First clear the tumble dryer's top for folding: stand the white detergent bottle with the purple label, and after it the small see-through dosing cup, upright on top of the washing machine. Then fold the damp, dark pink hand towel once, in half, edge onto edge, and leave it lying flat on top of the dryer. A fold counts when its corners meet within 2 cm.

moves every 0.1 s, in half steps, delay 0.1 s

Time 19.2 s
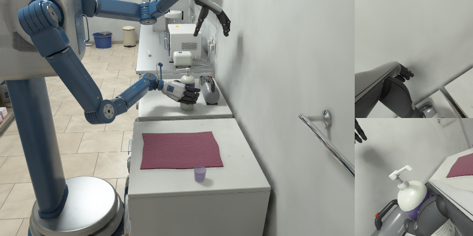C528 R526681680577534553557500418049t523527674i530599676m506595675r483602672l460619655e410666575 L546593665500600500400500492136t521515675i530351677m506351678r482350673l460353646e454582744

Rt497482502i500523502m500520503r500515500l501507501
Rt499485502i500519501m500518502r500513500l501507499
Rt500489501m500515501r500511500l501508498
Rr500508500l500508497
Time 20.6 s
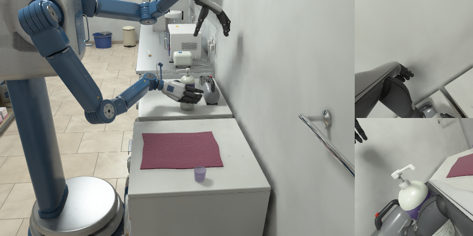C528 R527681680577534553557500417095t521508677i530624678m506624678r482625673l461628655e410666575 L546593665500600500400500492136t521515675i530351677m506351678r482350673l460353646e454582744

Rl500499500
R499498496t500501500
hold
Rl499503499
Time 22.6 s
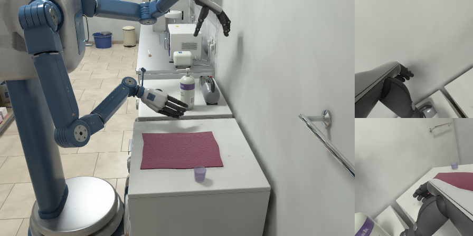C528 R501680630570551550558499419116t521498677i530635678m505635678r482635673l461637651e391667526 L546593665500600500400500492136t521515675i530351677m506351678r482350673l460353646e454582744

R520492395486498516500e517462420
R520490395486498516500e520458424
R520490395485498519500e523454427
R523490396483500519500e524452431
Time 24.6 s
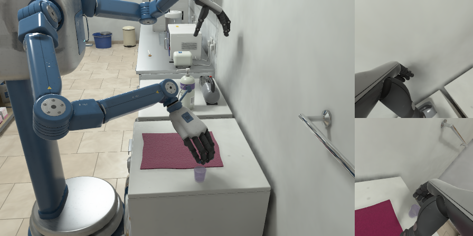C528 R522680516513598512565501424116t521498677i530635678m505635678r482635673l461637651e401613464 L546593664500600500400500492136t521515675i530351677m506351678r482350673l460353646e454582744

R502512470
R499502490
hold
R497498503
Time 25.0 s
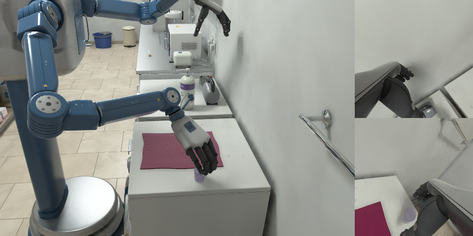C528 R523684507513598512565500424116t521498677i530635678m505635678r482635673l461637651e399611462 L546593664500600500400500492136t521515675i530351677m506351678r482350673l460353646e454582744

hold
hold
R499498502500500500500
R497498505
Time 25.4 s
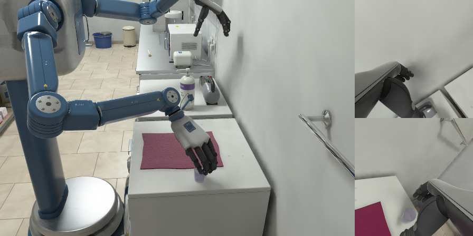C528 R523684507514598511565500424116t521498677i530635678m505635678r482635673l461637651e399611462 L546593664500600500400500492136t521515675i530351677m506351678r482350673l460353646e454582744

R497496505
hold
hold
hold
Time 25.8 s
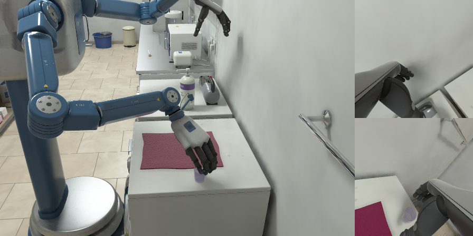C528 R523684508514598511565500424116t521498677i530635678m505635678r482635673l461637651e399611462 L546593664500600500400500492136t521515675i530351677m506351678r482350673l460353646e454582744

R499508496t500503500i500496500m500497500r500496500l500497501
R502520491t500506500i500493500m500493500r500493500l500494502
R502528491t500509500i500490500m500490500r500490500l500492503
R500528494t500510500i500490500m500489500r500490500l500493503
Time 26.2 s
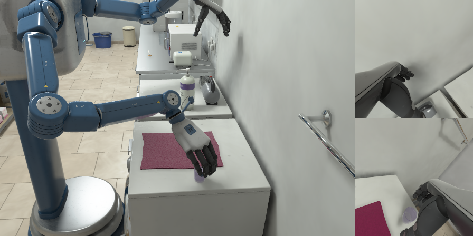C528 R524687506513598511565500424106t522502677i530629678m506630678r483630673l461632653e399612463 L546593664500600500400500492136t521515675i530351677m506351678r482350673l460353646e454582744

R499526496t500510500i500489500m500489500r500489500l500491502
R498522501t500510500i500489500m500489500r500489500l500492501
R496518501t500510500i500495500m500495500r500495500
R498518501t500502500i500496500m500496500r500496500l500497500
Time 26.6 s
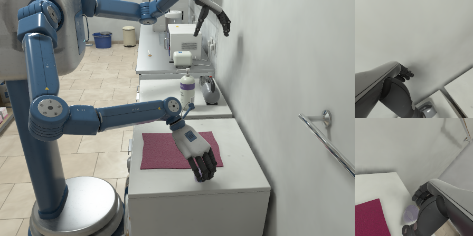C528 R524693506513598512565500424080t522515677i530616678m506616678r483616673l461621655e399615464 L546593664500600500400500492136t521515675i530351677m506351678r482350673l460353646e454582744

R498518501t500503500l500496500
R497518503i500498500
Rt500513499i500493500m500496499
Rt500501500i500499500m500499500
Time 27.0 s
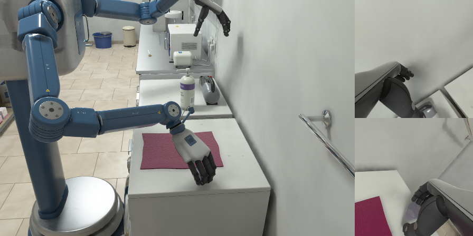C528 R524698505513598511565500424070t522521677i530612678m506613678r483614673l461617655e398617465 L546593664500600500400500492136t521515675i530351677m506351678r482350673l460353646e454582744

R498496501t500499500i500501500
hold
Rt500502500i500498500m500498500r500498500
Rt500506500i500493500m500494500r500495500l500496500
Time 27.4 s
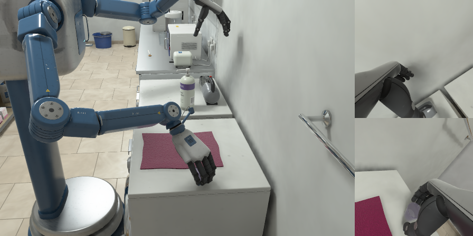C528 R524698505514598511565500424071t521520677i530613678m506613678r483614673l461617655e398617465 L546593664500600500400500492136t521515675i530351677m506351678r482350673l460353646e454582744

Rt500510500i500490500m500491500r500492500l500493500
Rt500511500i500489500m500490500r500490500l500490500
Rt500511500i500489500m500489500r500489500l500490500
Rt500509500i500495500m500494500r500489500l500489500
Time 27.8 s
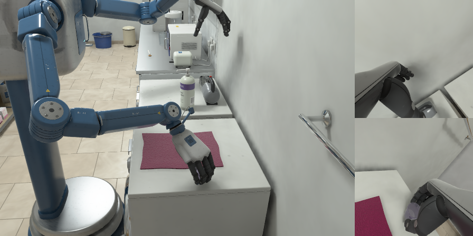C528 R524698505514598511565500424046t522533677i530599678m506600678r483602673l461606655e398617465 L546593664500600500400500492136t521515675i530351677m506351678r482350673l460353646e454582744

Rt500498500i500499500m500494500r500495500l500496500
Rt500502499i500498499m500499499r500495500l500496500
Rt500507498i500495499m500498499r500496500l500495500
Rt501514497i500493499
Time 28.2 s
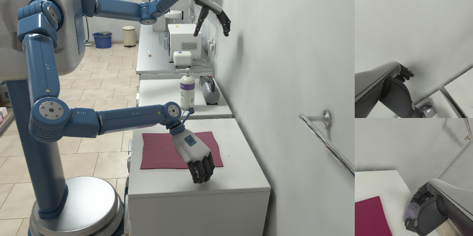C528 R524698505514598511565500424043t522533677i530598678m506598678r483594673l461599655e398617465 L546593664500600500400500492136t521515675i530351677m506351678r482350673l460353646e454582744

Rm500498499
Ri500492499m500496499l500498500
R497494503r500499500
R496476507e510492499
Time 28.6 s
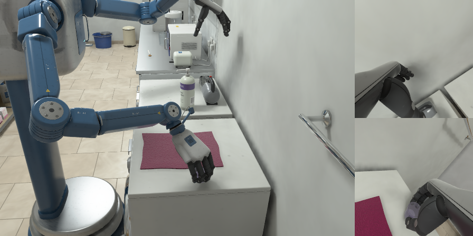C528 R524698505514598511565500424041t522535676i530597678m505598678r483592673l461595655e398617465 L546593664500600500400500492136t521515675i530351677m506351678r482350673l460353646e454582744

R493456512i499492498
R494448514
R494456514
R496472509
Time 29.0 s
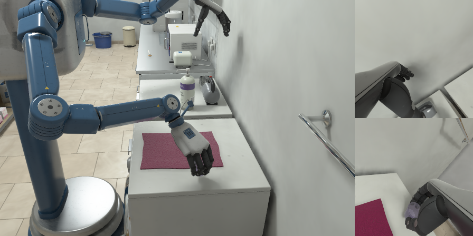C528 R523690508514598511565499424041t522535676i530597678m505598678r483592673l461595655e399614464 L546593664500600500400500492136t521515675i530351677m506351678r482350673l460353646e454582744

hold
hold
hold
R490496524500494500500 Lt500499500i500501500m500502500r500502500l500501501
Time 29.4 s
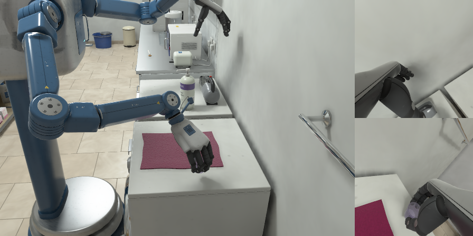C528 R523688508514598511565500424041t522535676i530597678m505598678r483592673l461595655e399613463 L546593664500600500400500492136t521515675i530351677m506351678r482350673l460353646e454582744

R481496549500488500500 Lt500495501i500505501m500505500r500505500l500504502
R473496574500484500500 Lt500492501i500508501m500508500r500508500l500506503
R470494592500480500500e510518514 Lt500490501i500509501m500510500r500510500l500507504
R466494601500476500500e515520517 Lt500490500i500510500m500511500r500511500
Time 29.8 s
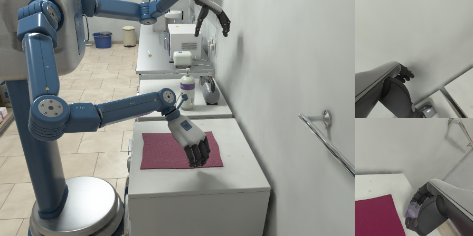C528 R519687520512598512572500431041t522535676i530597678m505598678r483592673l461595655e399615464 L546593664500600500400500492129t522509676i530359678m506357678r482357673l460358648e454582744

R466494601500476500500e514524519 Lt500490500i500510500m500511500r500511500l500504502
R464496601501476502500e515526523 Lt499490500i500510500m500511500r500511500l500505502
R462496602501476502500e516528527 Lt499489500i500510500m500511500r500510500l501506503
R464496601502476501500e518530528 Lt500489500i500511500m500511500r500510500l500506502
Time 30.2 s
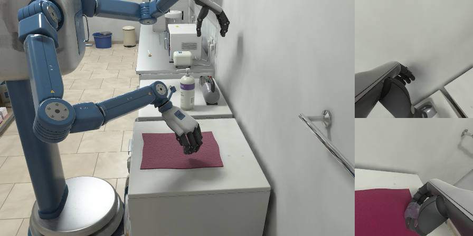C528 R512687542510599513583499445041t522535676i530597678m505598678r483592673l461595655e401619467 L546593664500600500400500492103t521496677i530372678m506372678r482371673l460365652e454582744

R465496603502476501500e521532529 Lt500489500i500511500m500511500r500510500l500507503
R465494603502476499500e522532533 Lt500489500i500511500m500511500r500511500l500508502
R465496603502476499500e523532537 Lt500490500i500510500m500511500r500511500l500509501
R465496603501476502500e525532539 Lt500490500i500505500m500505500r500505500l500510500
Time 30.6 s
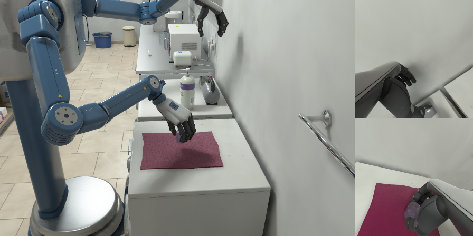C528 R504686564508599515592499461041t522535676i530597678m505598678r483592673l461595655e404625473 L546593664500600500400500492075t521482677i530386678m506386678r482385673l461375655e454582744

R465496603501476502500e526534542 Lt500498500i500505500m500505500r500505500l500510500
R465494603502476499500e527534544 Lt500498500r500503500l500506500
R462496602502476499500e528532546 Lm500501500r500503500l500506500
R462496602502476501500e529532550 Lt501486498i500507499m500503499l500504500
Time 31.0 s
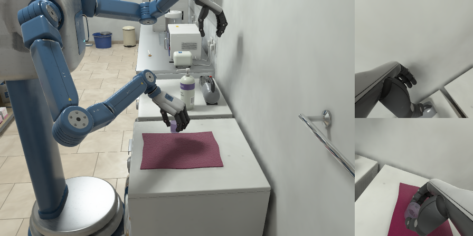C528 R497686587505599516598499478041t522535676i530597678m505598678r483592673l461595655e409633482 L546593665500600500400500492063t521477677i530392678m506392678r482391673l461386655e454582744

R465494603502476501500e530530554 Lt500499500i500501500m500501500
R465496603500476500500e531530558 Lt500495500i500503500m500502500
R464496601500476500500e531528560 Lt500506501i500497500m500499500
R464496601502476501500e531526560 Lm500499500
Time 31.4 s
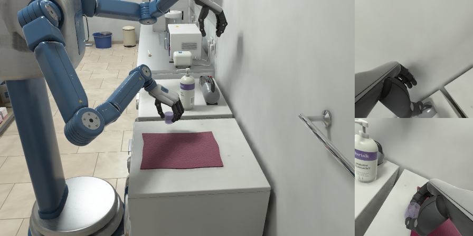C528 R488685612501599516600499498041t522535676i530597678m505598678r483592673l461595655e417641497 L546593665500600500400500492055t521471676i530395678m506394678r483392673l461389655e454582744

R464494601502476501500e532524562
R464494601502476499500e533522566 Lt500501500
R464494601502476499500t500511498e532520568
R464496601502476499500e530518570
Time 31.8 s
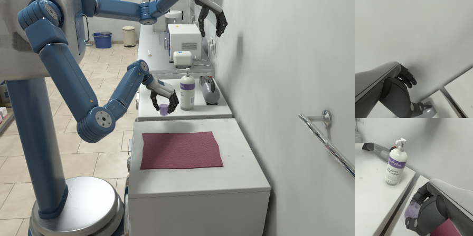C528 R480685634497599516599500516041t522535676i530597678m505598678r483592673l461595655e424646511 L546593665500600500400500492060t522474677i530393678m506393678r483392673l461389655e454582744

R464494601502476499500e531514572
R464496601502476501500e529512573
R465496599502478501500e527510573
R468502592502478499500e524508570
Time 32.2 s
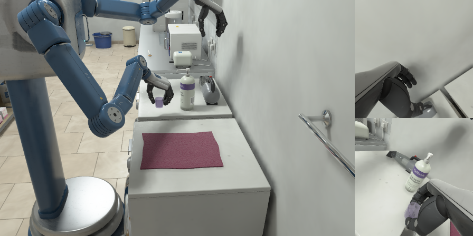C528 R473684656494599516594500534041t521535676i530597678m505598678r483592673l461595655e430649527 L546593665500600500400500492060t522474677i530393678m506393678r483392673l461389655e454582744

R469510581502480499500e517506560
R479524558502486499500
R486540533502492499500
R493548510
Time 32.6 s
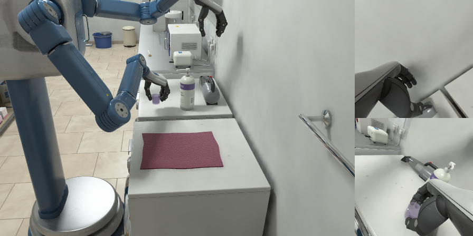C528 R468690670493599514590500545041t521535676i530597678m505598678r483592673l461595655e432651537 L546593665500600500400500492060t522474677i530393678m506393678r483392673l461389655e454582744

R496546499
R498536494
R498526494
R499512496
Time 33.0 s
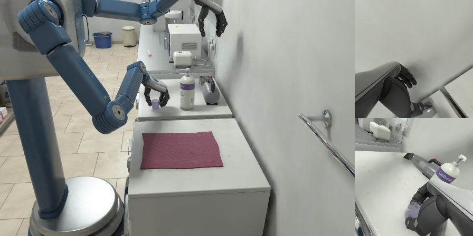C528 R468697671492599515589500545041t521535676i530597678m505598678r483592673l461595655e429653537 L546593665500600500400500492060t522474677i530393678m506393678r483392673l461389655e454582744

hold
hold
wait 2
L497496497
L496494495
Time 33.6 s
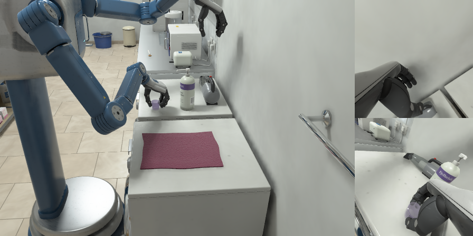C528 R468698671493599515590500545041t521535676i530597678m505597678r483592673l461595655e428654537 L546593665500600500400500492060t522474677i530393678m506393678r483392673l461389655e454582744

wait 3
Rt500506499i500496499m500498500
Rt500501500i500500501m500499500
Rt500499500i500501500m500501500r500501500l500501500
hold
Rt500499500i500501500m500502500r500502500l500502500
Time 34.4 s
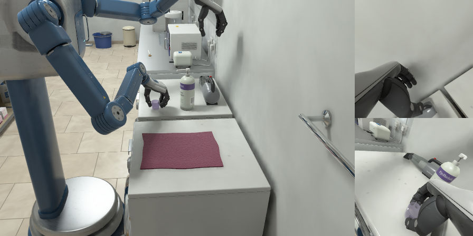C528 R468698671493599515590500544043t521533677i530598678m505598678r483592673l461595655e428654537 L546592665500600500400500492060t522474677i530393678m506393678r483392673l461389655e454582744

Rt500499500i500501500r500502500l500502500
Rt500495500i500506500m500505500r500506500l500506500
Rt500492500i500509500m500508500r500512500l500512500
Rt500492500i500509500m500509500r500514500l500515500
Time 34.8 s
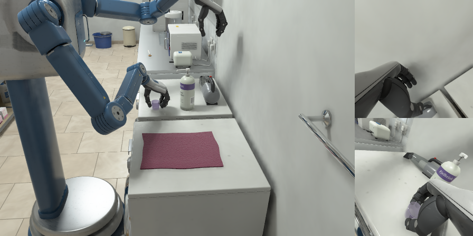C528 R468698671493599515590500544050t521530677i530602678m505602678r483597673l462600655e428654537 L546592665500600500400500492060t522474677i530393678m506393678r483392673l461389655e454582744

Rr500511500
hold
hold
hold
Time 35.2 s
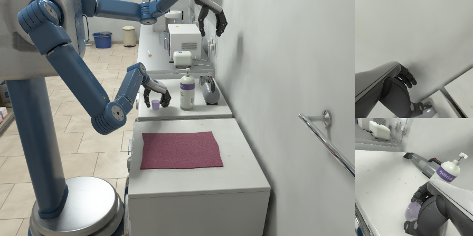C528 R468698671493599515590500544064t521524676i530609678m505609678r483610673l462613655e428654537 L546592665500600500400500492060t522474677i530393678m506393678r483392673l461389655e454582744

Rl499500500
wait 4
R499500496
hold
hold
hold
R498472499e517490501
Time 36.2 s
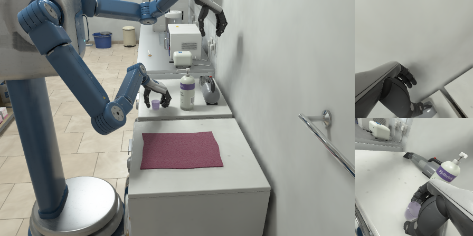C528 R468699670493599515590500544064t521524676i530609678m505609678r483610673l461613655e428654536 L546592665500600500400500492060t522474677i530393678m506393678r483392673l461389655e454582744

R499446496e525484501
R503426487e528478494
R506422469e526474482
R515430442498502501500e522470459
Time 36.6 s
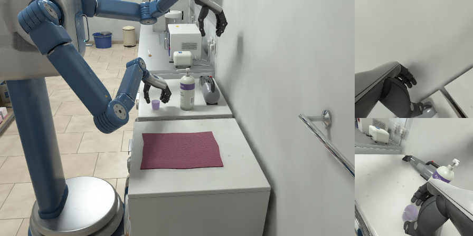C528 R469687668493599516590499544064t521524676i530609678m505609678r483610673l461613655e433650534 L546592665500600500400500492060t522474677i530393678m506393678r483392673l461389655e454582744

R520448417498504501500e511470435
R524470400496508501500e499472421
R526488393496510501500e489474416
R526500393496512499500e481472416
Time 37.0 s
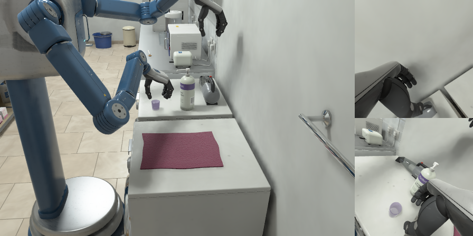C528 R473678653494599515591499541064t521524676i530609678m505609678r483610673l461613655e433645523 L546592665500600500400500492060t522474677i530393678m506393678r483392673l461389655e454582744

R527504395496512499500 L495500497
R527504395494512500500 L488516487
R527504395494512500500 L480536472500502500500
R527502397496514499500e478462427 L473556456500504500500
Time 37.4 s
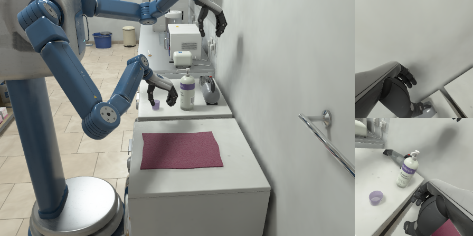C528 R479678630496599513595500533064t521524676i530609678m505609678r483610673l461613655e427640504 L545594663500600500400500492060t522474677i530393678m506393678r482392673l461389655e454583743

R527502395496514499500 L466570445500504500500
R527502395493512498500 L462578438500504500500
R525502397493512498500 L461578436499504498500
R527502397496514499500 L460580439499504498500e495544476
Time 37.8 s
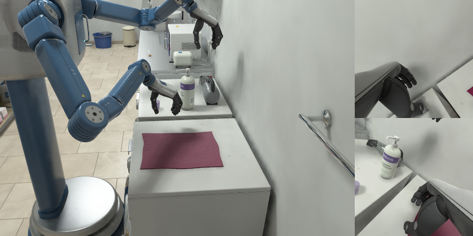C528 R485679607498599510597500523064t521524676i530609678m505609678r483610673l461613655e420631487 L539609652500600500400500495060t522474677i530393678m506393678r482392673l461389655e453592740

R525502397496514499500 L460580440500504500500
R525502397493512498500e474450445 L460580440500504500500
R526502399493512498500e475450449 L462580440498504501500
R528502399496514499500e472452454 L463580442498506501500
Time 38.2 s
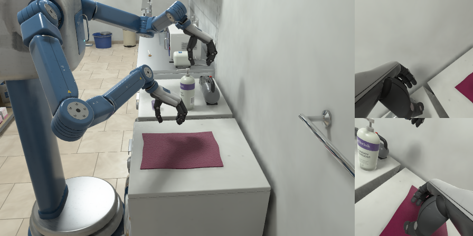C528 R491680584500600507599499514064t521524676i530609678m505609678r483610673l461613655e412621474 L531626638501600501400501497060t522474677i530393678m506393678r482392673l461389655e452602735

R526502399496514499500 L461578442
R526502399495512497500 L461580442499504498500
R526500399495512497500 L460578440499504498500
R525502397495514497500 L460580440500504500500e490542463
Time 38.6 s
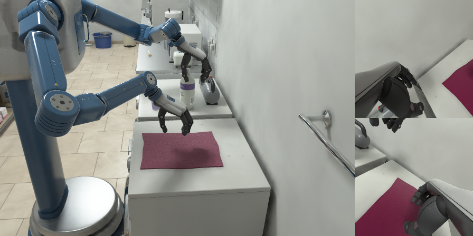C528 R498681562501600504600499504064t521524676i530609678m505609678r483610673l461613655e405610463 L523645625501600500400501501060t522474677i530393678m506393678r483392673l461389655e450612728

R526504399495512497500 L460580440498504499500e490538463
R524512406496508499500 L461578442498504499500
R522518417496506499500 L460578440499504498500
R515518436498504499500 L460576439499504498500
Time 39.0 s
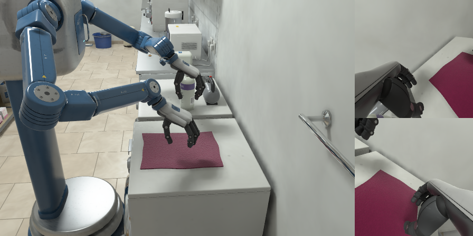C528 R505684537502600500600498496064t521524676i530609678m505609678r483610673l461613655e398599456 L514665610502600500400502504060t522474677i530393678m506393678r483392673l461389655e446624717

R508514456 L459574437e488538449
R503508481 L460568439e490532449
R499500496 L461560442
L469544455
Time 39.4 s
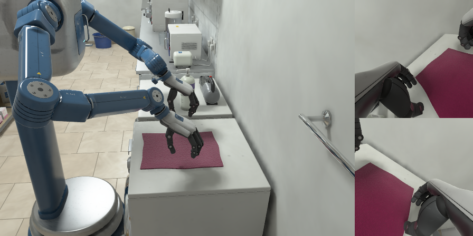C528 R507687529502600500600498495064t521524676i530609678m505609678r483610673l461613655e396597455 L507679597502600500400502505060t522474677i530393678m506393678r483392673l461389655e444630709

L477530469
L490512486
L495502497498502501500
hold
